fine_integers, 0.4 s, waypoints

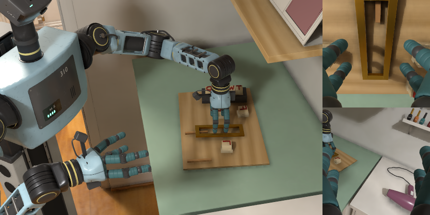R 466 -136 361, 53 85 -7, 83 -49 28, 112, tips 19 -66 131, 19 66 131, -19 66 131, -19 -66 131. L 453 380 60, -3 -2 -100, -50 86 0, 73, tips 19 44 130, 19 -45 130, -19 -45 130, -19 44 129. Base. Camera 996 -806 1141, -43 66 -61, 87 49 -8
46553,-13642,36090,-15920,-12041,-17386,11170,1857,-6584,13116,1857,6571,13121,-1857,6572,13121,-1857,-6569,13122,45316,37955,5970,8072,-29990,166,7281,1858,4386,12984,1857,-4515,13016,-1857,-4501,12959,-1857,4371,12903,0,0,0

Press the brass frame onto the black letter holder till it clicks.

46566,-13620,36085,-15920,-12060,-17391,11170,1857,-6583,13117,1857,6567,13123,-1857,6567,13123,-1857,-6567,13123,45290,37884,2132,8052,-29949,195,5179,1858,3327,11732,1857,-3521,11847,-1857,-3463,11800,-1857,3527,11831,-14,3,-2
